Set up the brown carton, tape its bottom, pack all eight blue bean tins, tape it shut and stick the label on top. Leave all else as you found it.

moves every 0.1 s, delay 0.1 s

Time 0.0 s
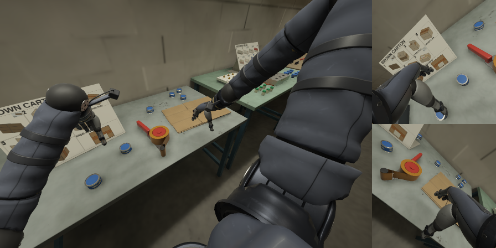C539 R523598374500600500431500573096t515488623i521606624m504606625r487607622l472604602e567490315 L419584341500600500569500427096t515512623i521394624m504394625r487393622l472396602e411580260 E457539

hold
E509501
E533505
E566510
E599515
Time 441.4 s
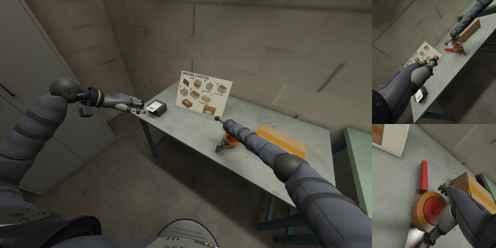C547 R578673379499600494579505561096t515468611i521625611m504624614r488624610l471620590e585597294 L445595351514599510420517442000t564404580i523419605m505416611r487421606l468432591e378587276 E509547

R500468500
R501468500
R500468500e513487502
R500469500e512486502
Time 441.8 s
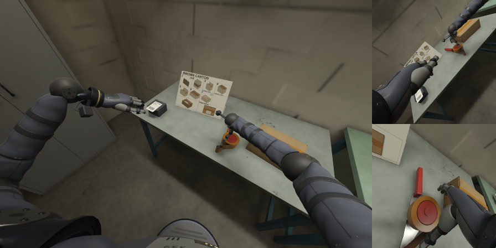C547 R578661379499600494579505561096t515469612i521623612m504624614r488625610l471620589e591594293 L445595351514599510420517442000t564404580i523419605m505416611r487421606l468432591e378587276 E509547

R500475500
R500482500
R500491500
hold
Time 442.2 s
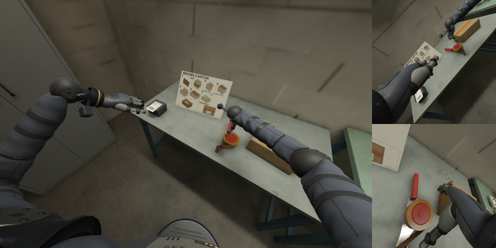C547 R578650379499600494579505561096t515469612i521623612m504624613r488625610l471620589e595589294 L445595351514598510420517442000t564404580i523419605m505416611r487421606l468432591e378587276 E509547

R500500500
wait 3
R500501500
hold
hold
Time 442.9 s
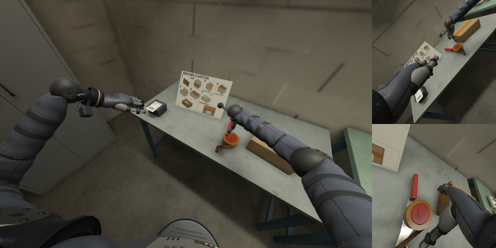C547 R578649379499600494579505561096t515469612i521623612m504624613r488625610l471620589e595589294 L445595351514599510420517442000t564404580i523419605m505416611r487421606l468432591e378587276 E509547

hold
R504495491
R508488482
R513480473
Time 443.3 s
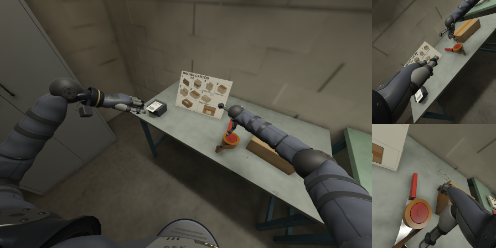C547 R579648376499600494579505561096t515469612i521623612m504624613r488625610l471620589e596589293 L446595351514599510420517442000t564404580i523419605m505416611r487421606l468432591e379587275 E509547

R516475466
R518473462e538490474
R517474463
R514479470
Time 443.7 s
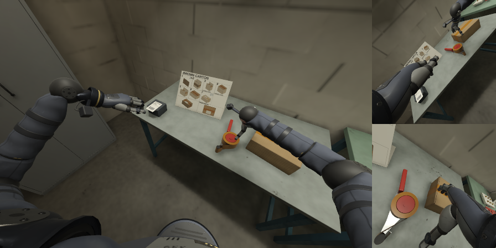C547 R586637362499600495579504561096t515469612i521623612m504624613r488625610l471620589e611587284 L445595351514598510420517442000t564404580i523419605m505416611r487421606l468432591e378587276 E509547

R510485478
R505492488
hold
R500500500
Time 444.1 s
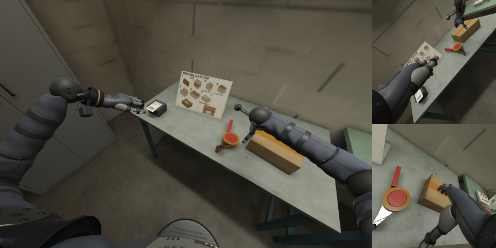C547 R589632354499600495579504561096t515469612i521623612m504624613r488625610l471620589e619584277 L445595351514598510420517442000t564404580i523419605m505416611r487421606l468432591e378587276 E509547

hold
hold
Lt507509506i499498506m500504499r500501499
Lt512536523i497490516m500519492r501511496l501504499
Lt496567539i494481518m500530482r502527484l503513494
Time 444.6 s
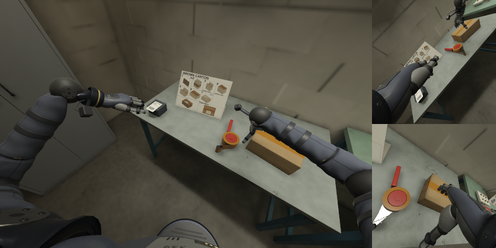C547 R589632354499600494579505561096t515469612i521623612m504624613r488625610l471620589e619584277 L445595351514599510420517442000t565406581i522419606m505416611r487422606l468432591e378587276 E509547

Lt460587538i494480511m501532472r503534473l507525482
Lt446574522m502522473r501525469l508524473
Lt457545505i498495500l508515477
Lt480521497r501503490l505504487
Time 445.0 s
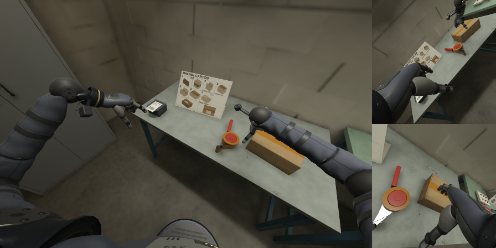C547 R589632354499600494579505561096t515469612i521623612m504624613r488625610l471620589e619584277 L445595351514598510420517442053t540492626i516395624m506453583r489456579l474456574e378587276 E509547

Lt489507498m500501497r501501494l502501494
hold
B507500500
Lm500500499 B519500501
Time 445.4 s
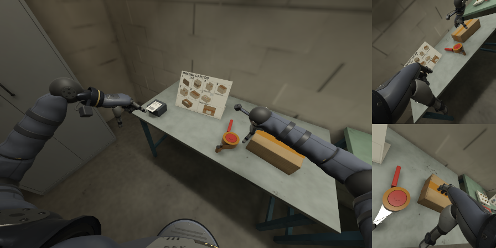C547 R589632354499600494579505561096t515469612i521623612m504624613r488625610l471620589e619584278 L445595351514598510420517442071t516512623i515396624m506456575r490459567l479461560e379587277 E509547

B532500502
B543500502
B553500503
B559500503
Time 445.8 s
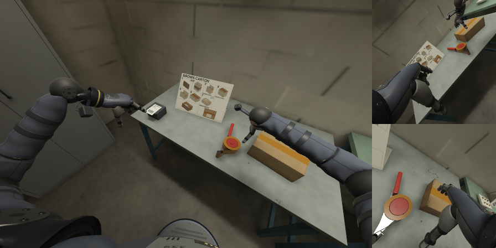C547 R589631355499600494579505561096t515469612i521623612m504624613r488625610l471620589e619584278 L446595351514598511420518442071t515512623i515396624m506456574r490459566l479461559e379588277 E509547

R500500501 B562500504
B563500504
B560500505
B554500504
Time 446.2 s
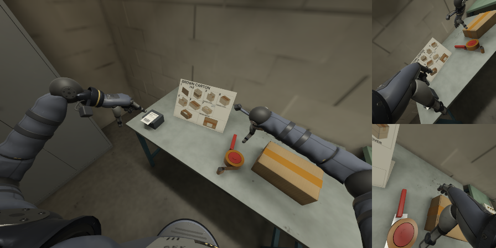C547 R589632354499600494579505561096t515469612i521623612m504624613r488625610l471620589e619584277 L445595351514599510420517442071t515512623i515396624m506456574r490459566l479461559e378587276 E509547

B545500503
B534500502
B521500502
hold
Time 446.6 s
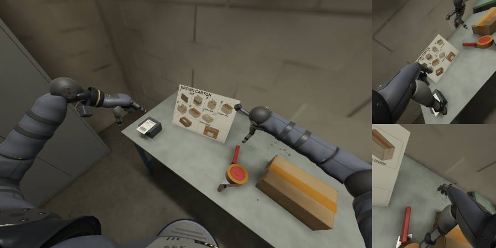C547 R589632354498600494579505561096t515469612i521623612m504624613r488625610l471620589e619584276 L445595350514599510420517442071t515512623i515396624m506456574r490459566l479461559e378587275 E509547

hold
hold
hold
hold
